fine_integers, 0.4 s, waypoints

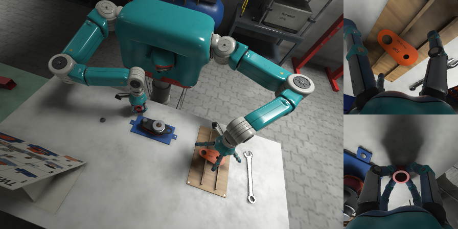R 286 -37 16, 0 0 -100, -97 23 0, 31, tips 0 -21 123, 22 0 123, 0 23 123, -22 0 123. L 411 384 65, 0 0 -100, -100 5 0, 126, tips 0 73 123, 95 0 110, 0 -72 124, -96 0 109. Base. Camera 731 187 703, -57 -6 -82, -29 95 13
28609,-3685,1609,-19467,24634,-42,3100,0,-2125,12294,2240,0,12290,0,2315,12260,-2202,0,12279,41136,38408,6475,21576,-22775,-16,12610,0,7258,12341,9498,0,10972,0,-7248,12369,-9620,0,10862,0,0,0

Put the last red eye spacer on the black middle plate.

28543,-3697,2822,-19467,24634,-41,1503,0,-885,11723,454,0,11463,0,533,11436,-421,0,11453,41138,38405,6479,21575,-22777,-14,12610,0,7267,12337,9591,0,10908,0,-7238,12376,-9568,0,10811,0,0,1
